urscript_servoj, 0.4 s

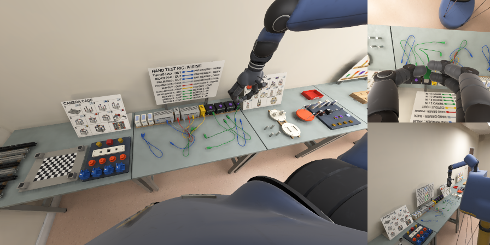R joints 144 62 -142 130 -74 16 60, 553 -420 431, 0 0 -100, 0 100 0, 3, tips 0 -16 160, 15 6 158, -15 13 161. Torso joints 870. Base. Head -12 52. Camera 128 -24 878, 60 -12 -79, -21 -98 0
servoj([2.5149, 1.0755, -2.4743, 2.2718, -1.2993, 0.2839, 1.0443])
rq_move(250)
set_thumb([0.000, -0.016, 0.160])
set_index([0.015, 0.006, 0.158])
set_middle([-0.015, 0.013, 0.161])
set_torso([0.870])
set_base([0.000, 0.000, 0.0000])
set_head([-0.2085, 0.9072])

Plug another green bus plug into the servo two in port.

servoj([2.3906, 1.1358, -2.4454, 2.2580, -1.2952, 0.1696, 0.9838])
rq_move(255)
set_thumb([0.000, -0.010, 0.156])
set_index([0.015, 0.007, 0.157])
set_middle([-0.015, 0.003, 0.155])
set_torso([0.871])
set_base([0.000, 0.000, 0.0001])
